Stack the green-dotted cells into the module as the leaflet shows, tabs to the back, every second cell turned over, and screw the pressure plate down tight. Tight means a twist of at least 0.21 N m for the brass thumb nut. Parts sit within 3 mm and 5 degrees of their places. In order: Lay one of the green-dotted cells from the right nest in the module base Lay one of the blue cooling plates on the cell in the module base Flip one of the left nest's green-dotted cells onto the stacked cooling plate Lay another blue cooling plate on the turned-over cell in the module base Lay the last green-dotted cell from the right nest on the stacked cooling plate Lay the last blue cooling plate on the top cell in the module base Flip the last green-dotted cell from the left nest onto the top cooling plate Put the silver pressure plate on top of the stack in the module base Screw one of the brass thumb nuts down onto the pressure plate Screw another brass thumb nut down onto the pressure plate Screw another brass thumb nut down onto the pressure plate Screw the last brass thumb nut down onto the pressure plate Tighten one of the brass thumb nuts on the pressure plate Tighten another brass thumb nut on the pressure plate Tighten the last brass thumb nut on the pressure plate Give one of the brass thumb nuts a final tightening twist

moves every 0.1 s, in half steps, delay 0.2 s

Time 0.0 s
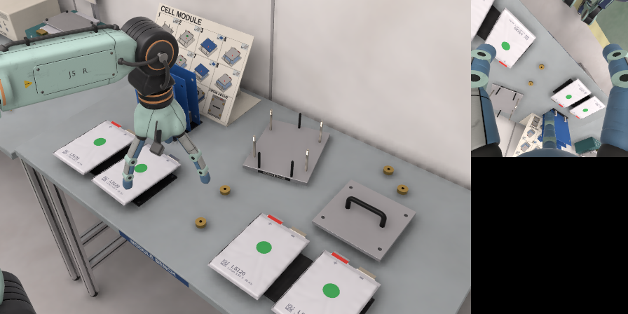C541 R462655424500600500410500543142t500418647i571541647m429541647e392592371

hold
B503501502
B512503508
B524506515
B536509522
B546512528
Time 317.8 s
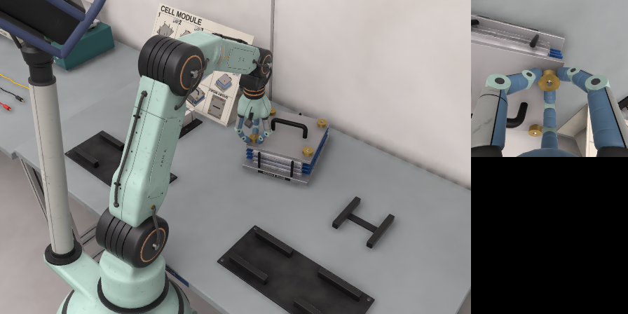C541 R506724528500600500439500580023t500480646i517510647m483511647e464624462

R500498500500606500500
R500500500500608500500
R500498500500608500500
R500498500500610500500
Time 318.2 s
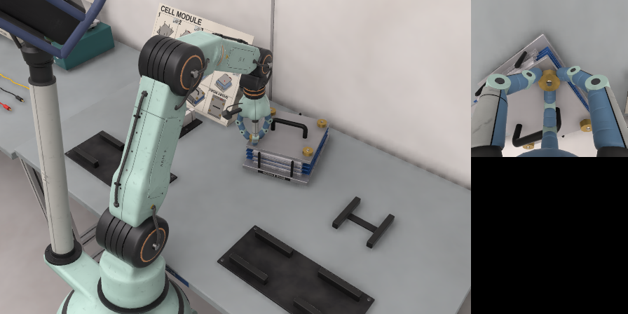C541 R506724528500600500517500599023t500480646i517509647m483510647e464624462

R500498500500610500500
R500498500500604500500
R498498500500566500500i485494493m511490494
hold
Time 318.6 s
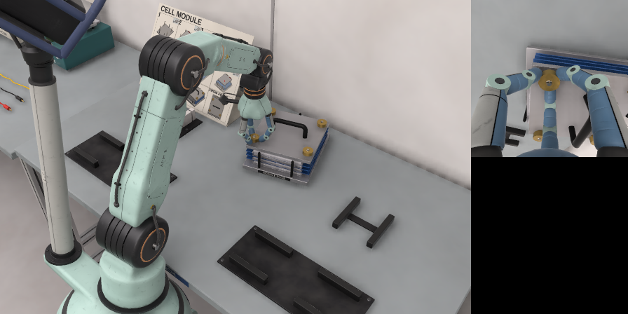C541 R507724528500600500584500554024t500480647i518508647m484511647e464624462

R498498502502504500500t500510495i484496492
hold
hold
Rt500508497i487496495m509491495
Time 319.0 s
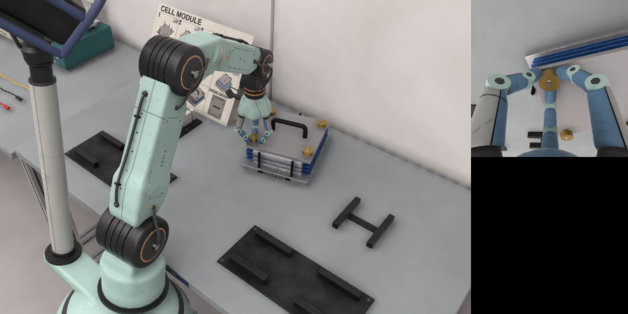C541 R506724528500600500593500537024t500480646i518508647m484511647e464624461

Rt500503499i495498498m503496498
Rt500499500i501500500m499500500
Rt500497500i503501500m498501500
R500500500t500495500i504503500m496502500
Rt500492500i507505500m493503500
Rt500495500i505504500m494502499
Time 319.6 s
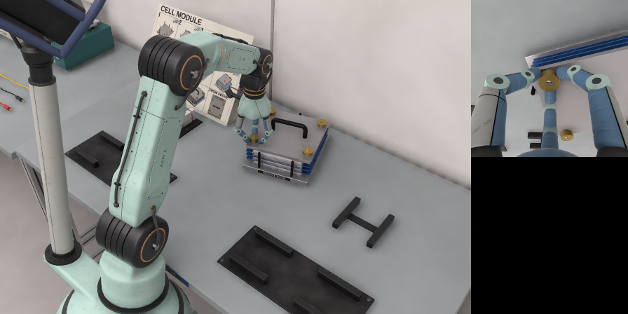C541 R506724528500600500593500537029t500478647i519509647m481513647e464624461

hold
R500500500500498500500m499500500
R500500500500480500500
R500500500500462500500
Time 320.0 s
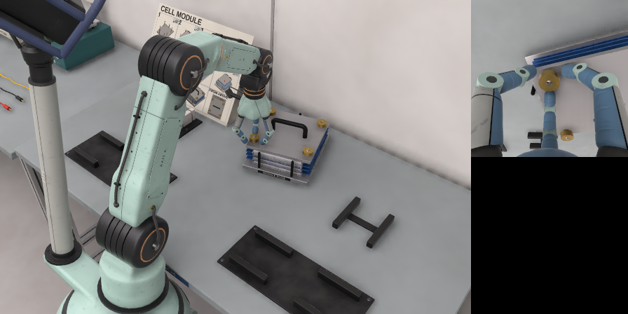C541 R506724528500600500593500537041t500472647i525513647m475515646e464624461

R500500500500470500500
Ri500501500
hold
hold
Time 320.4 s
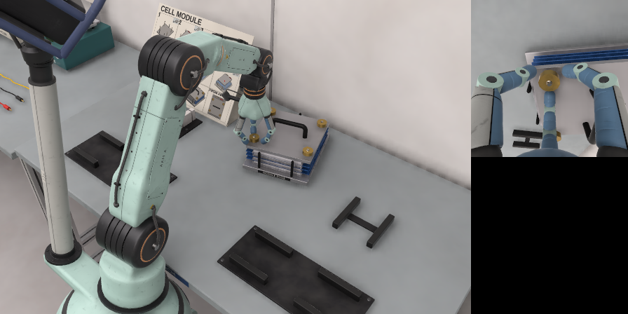C541 R506724528500600500584500554041t500472647i525514647m475515647e464624461

Rt500505500i495497500m505497500
hold
Rt500505500i495497500m505497500
Rt500505500i494497499m505497499
Rt500505500i495497500m505497500
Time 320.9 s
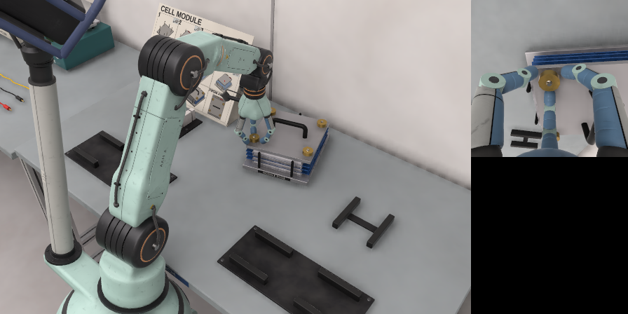C541 R506724528500600500584500554034t500475647i522512647m478513647e464624461

Rt500505500i495497500m505497500
Rt500503499i495497498m504497498
Rt500511494i485491491m515491491
Rt500519489i475486483m524486483
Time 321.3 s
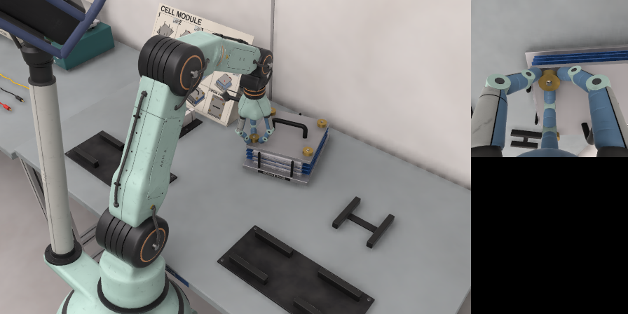C541 R506724528500600500584500554025t500479647i518510648m482511648e464624461

Rt500522488i473484481m527484481
Rm525484483
hold
R498498500500504500500i475484482
R498498500500508500500
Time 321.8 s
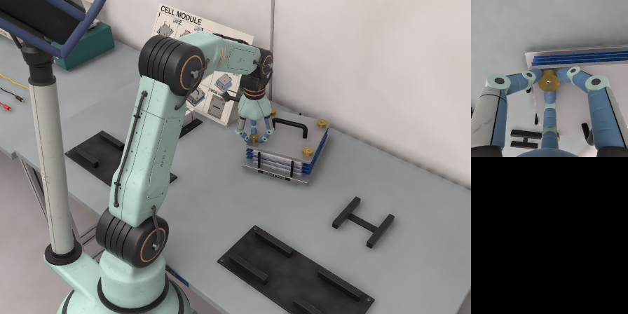C541 R506724528500600500584500554022t500481646i516510646m484510646e464624461

R498498500500516500500
R498498500500528500500
R498498500500534500500
R498498500500536500500
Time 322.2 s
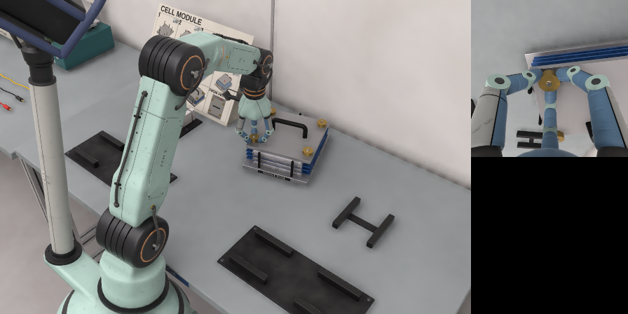C541 R506724528500600500590500543022t500481646i517508646m485512646e464624461

R498498500500534500500i473487482m522481483
R498498502500532500500
R498498502500526500500i472488482m521480484
hold
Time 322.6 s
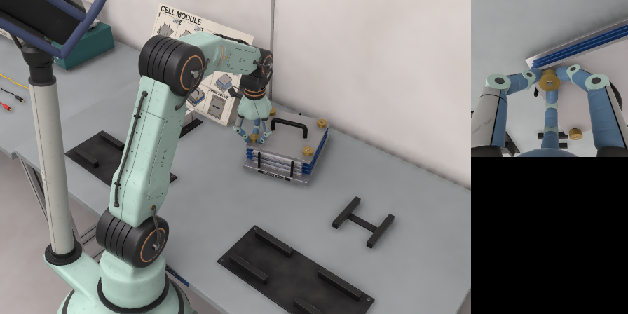C541 R506724527500600500598500519022t500481646i517508646m486512646e464624462

Rm521479484
R498498502500502500500
hold
Ri472488482m520479483
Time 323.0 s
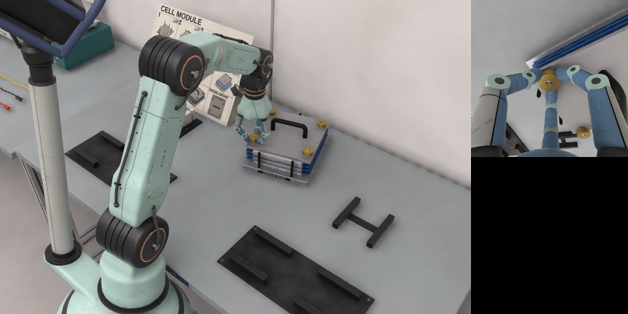C541 R506724527500600500599500514022t500481646i517508646m486512646e464624462

R498498500500508500500
R498498500500524500500
R498498502500536500500
R498498502500542500500i471489482m520478483
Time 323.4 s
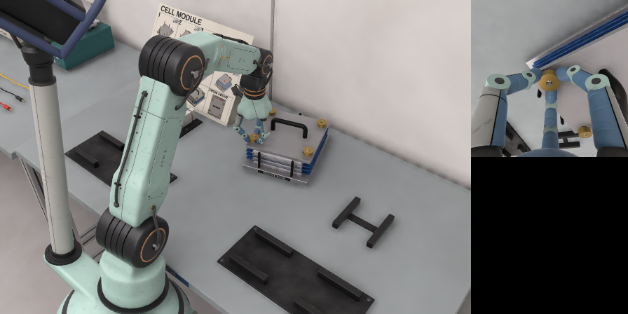C541 R506724527500600500600500507022t500481646i517508646m485512646e464624462

R498498502500534500500
R498498502500518500500
hold
Rm520477483
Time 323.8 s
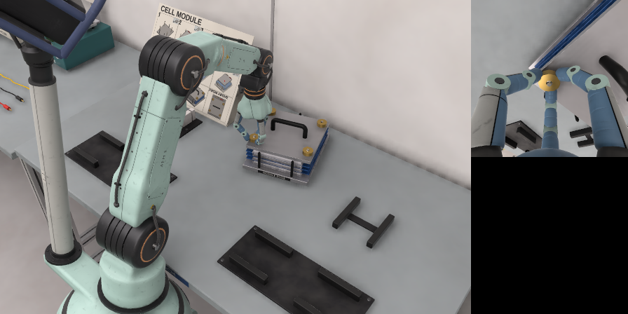C541 R506724527500600500599500485022t500481646i517509646m485511646e464624462

hold
R498498500500512500500
R498498500500534500500
R498498502500550500500
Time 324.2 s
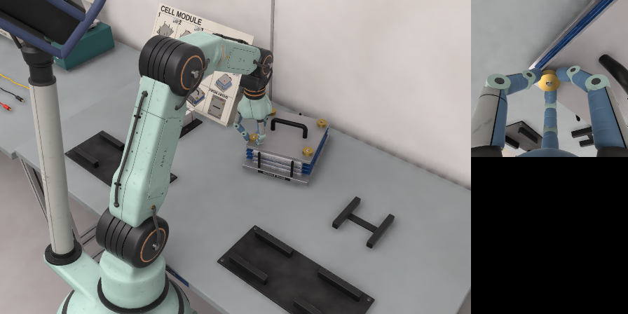C541 R506724527500600500598500481022t500481646i517509646m485511646e464624462

R498498502500556500500t501521489m519476483
R498498502500548500500
R498498502500526500500
hold
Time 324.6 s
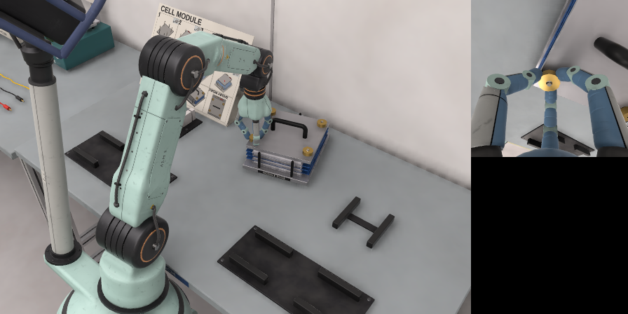C541 R506724527500600500585500448022t500481646i517509646m485511646e464624462

hold
R498498502500526500500
R498498502500550500500
R498498502500556500500t501521489i471490482m518475483
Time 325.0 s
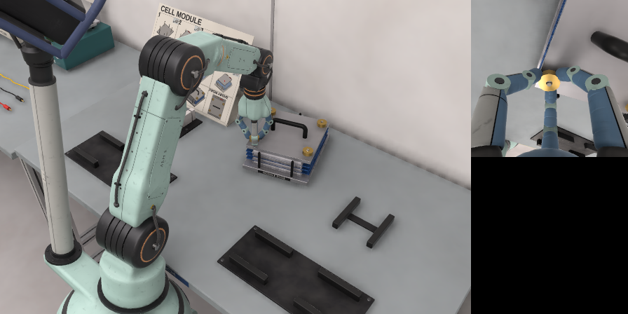C541 R506724527500600500580500440022t500481646i517509646m485511646e464624462

R498498502500554500500
R498498502500536500500
hold
hold
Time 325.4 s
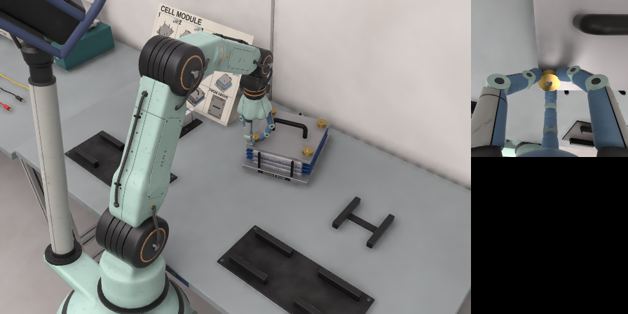C541 R506724527500600500555500417022t500481646i517509646m485511646e464624462

R498498502500526500500t501521489m518474483
R498498502500550500500
R498498502500558500500
R500498502500554500500
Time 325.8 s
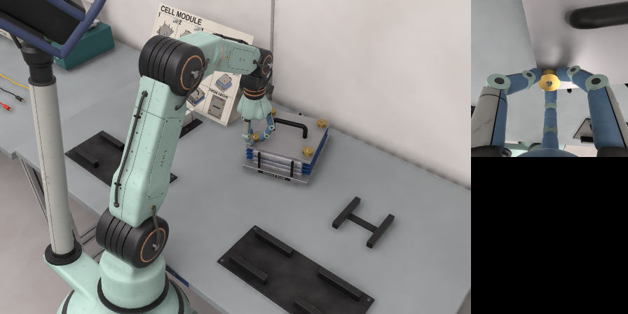C541 R506724527500600500540500408022t500481646i517509646m485511646e464624462

R500498502500534500500t501521489i470491482m517473482
hold
hold
R500498502500528500500
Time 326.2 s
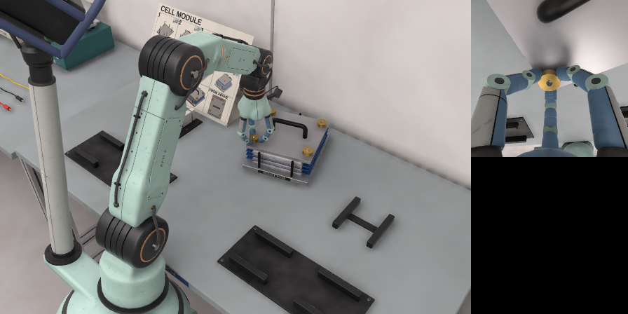C541 R506724527499600500517500401022t500481646i517508646m485511646e464624462

R500498502500550498500
R500498502500558498500t501521489i469493482m517473482
R500498502500556500500
R502498500502536500500t501520489i468492481m521487487
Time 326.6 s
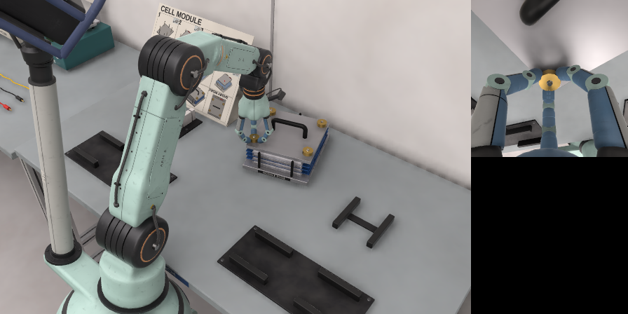C541 R506724528500600499489500401022t500482646i518508646m482501644e464624462

Rt501519489m516502495
Rt501515492i471488481m517509496
R491500493t501514492i472488481m519509494
Rt501511494i478490486m514504495
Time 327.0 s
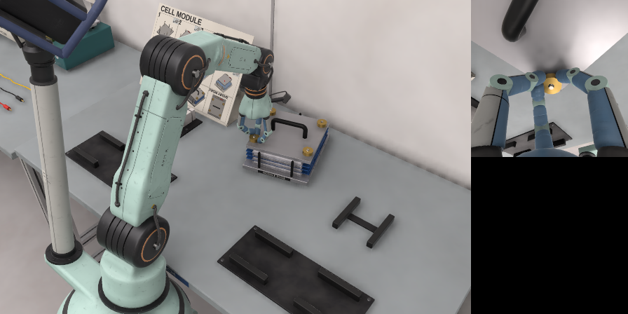C541 R507724529501600501473501404016t500486644i515510646m489487637e464624462

Rt500504498i492497496m504501499
Rt500499500i501501500m499500500
R491500493498500502500t500497500i502502500m497502501
Rt500496500i503504500m495504502
Rt500491500i507505499m487517507
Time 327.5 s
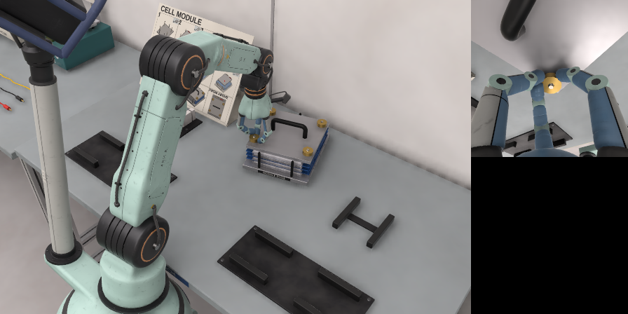C541 R507724528501600501473501404021t500482645i517510646m489486636e464624461

Rt500490501i508505500m484527510
Ri506502500m481530511
R500502500500492500500t500497501i502500501m485524507
R500500500500452500500m498508502
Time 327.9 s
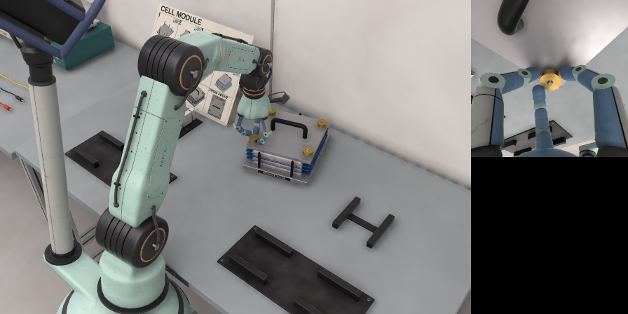C541 R506724528500600500473500404037t500472646i524515646m477504643e464624461

R500500500500412500500t500501500m505499500
R500500500500394500500
R502500500500390500500
R500498500500388500500
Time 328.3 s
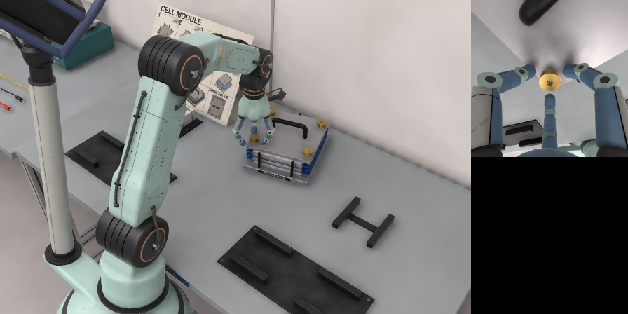C541 R506724528500600500518500402044t500471646i525515647m472517647e464624461

R500498500500390500500m501499500
R500500500500390500500
R500500500500390500500
R500500500500390500500
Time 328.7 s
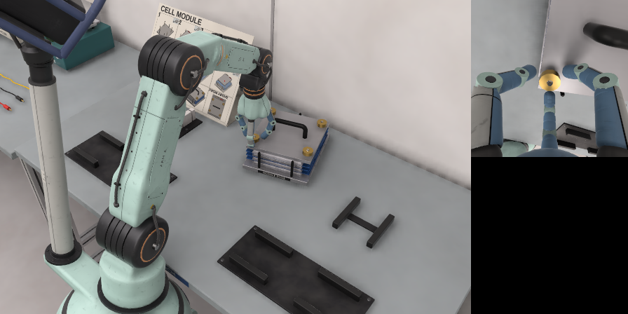C541 R506724528500600500580500439042t500471646i525514647m475515647e464624461

R500500500500398500500
R500500500500434500500
hold
hold
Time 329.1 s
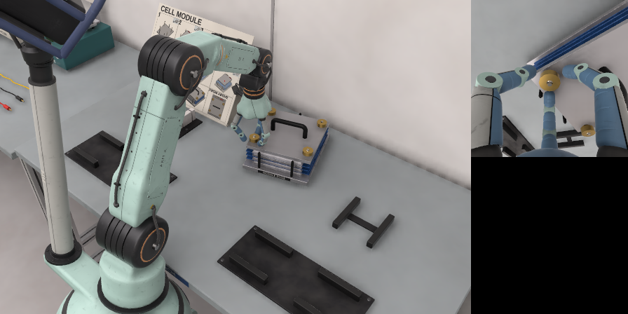C541 R506724528500600500597500522042t500471646i525514647m475514647e464624461

hold
Rt500504501i495497500m505497500
hold
Rt500504500i495497500m505497500
Rt500506500i495497500m505497500
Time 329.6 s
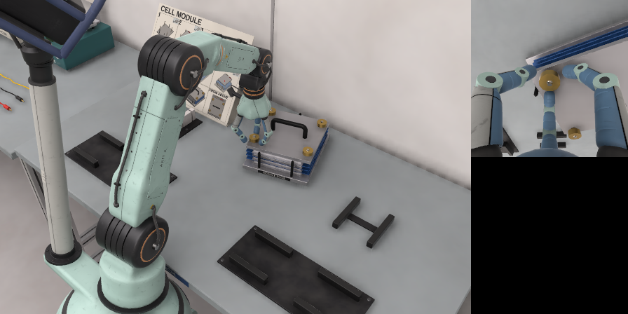C541 R506724528500600500596500526037t500473647i523513647m477513647e464624461

Rt500506500i495497500m505497500
Rt500505500i495497500m505497500
Ri499499499m501500499
Rt500509496i488493494m512493494
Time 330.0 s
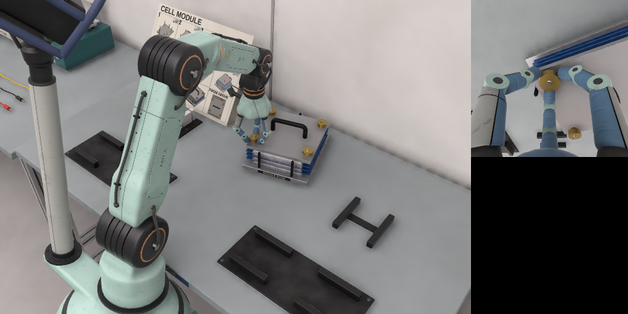C541 R506724528500600500597500526026t500479647i518511648m482510648e464624461

Rt500517491i478487486m522488486
Rt500523487i471483480m529483480
Rm528484481
Rt500521488
R500500500500504500500
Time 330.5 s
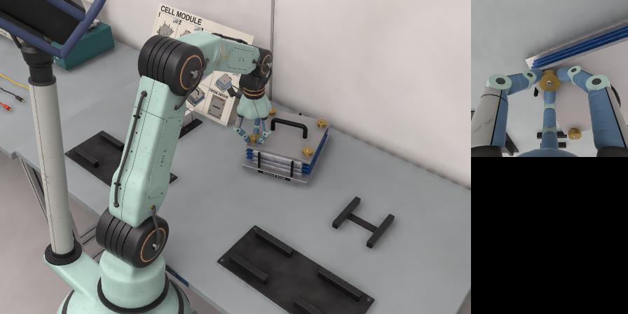C541 R506724528500600500597500526022t500482646i517510646m483510646e464624461

R500500500500510500500t500521489
R500500500500518500500
R500500500500528500500
R500500500500534500500t500518491i475485484m523483485
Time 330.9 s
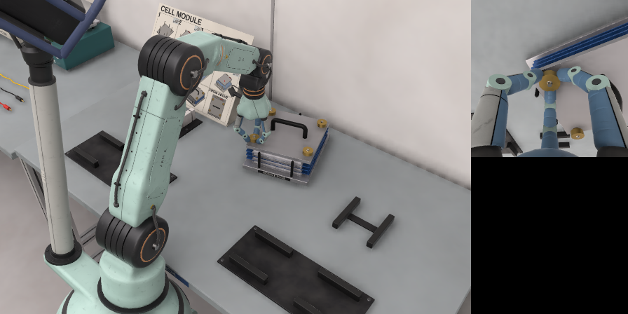C541 R506724528500600500598500519022t500482646i517510646m484511646e464624461

R500500502500534500500t500520489i472486482m523481483
R500500502500532500500t500521488i470487481
R498500502500532500500i469489481m521479483
R498500502500524500500i468490481m520477483
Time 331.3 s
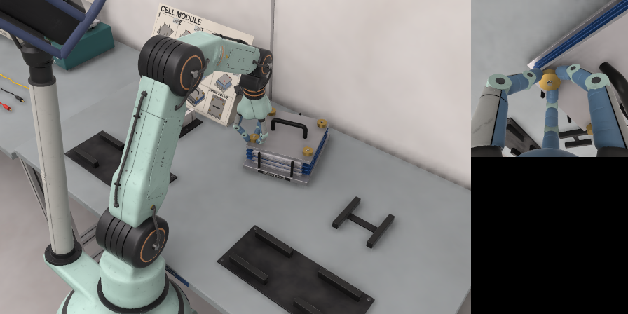C541 R506724527500600500600500494022t500481646i519506646m487513646e464624462

R501498504500512500500
Ri467492481m518474483
hold
Ri467493481m517472483
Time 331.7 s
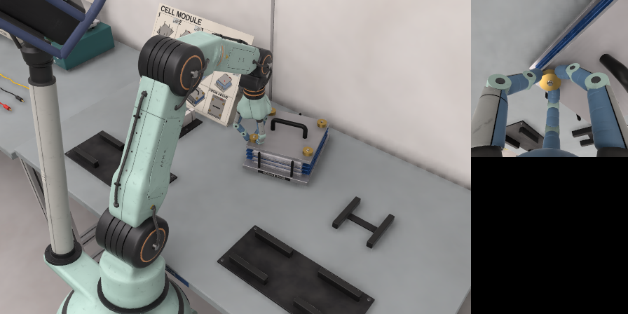C541 R506724527500600499599500484022t500481646i519506646m488515646e464624462

R500500502502514500500
R500498502502538500500t501521489i466494481m517471483
R500498502500542500500t501521488i466495481m516470482
R500500502500524500500
Rt501522489i466496481m515469482
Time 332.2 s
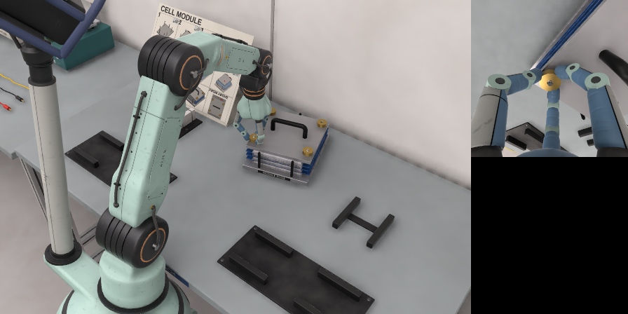C541 R506724527500600500595500468022t500481646i519506646m488515646e464624461

R500498502500504500500t501522489i466497481m515468482
Rt501522488
Rt501522488m515468481
R498500502500516500500t501522488i468494482
